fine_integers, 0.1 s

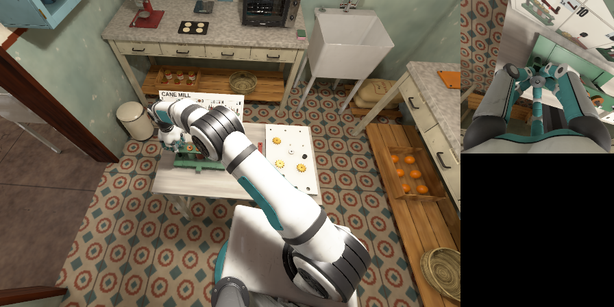R 454 571 104, 0 0 -100, -36 -93 0, 25, tips 0 -20 147, 19 -6 146, 13 17 147, -12 17 146, -19 -6 146. Base. Camera 8 205 925, 49 10 -87, 20 -98 0
45417,57101,10443,30876,-5673,40,2458,0,-1951,14703,1908,-637,14636,1274,1660,14667,-1195,1657,14586,-1859,-601,14613,0,0,0

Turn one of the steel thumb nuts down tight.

45447,57101,10509,31138,-3912,29,2289,0,-2051,14703,2008,-637,14636,1274,1760,14667,-1195,1757,14586,-1959,-601,14613,-10,9,1
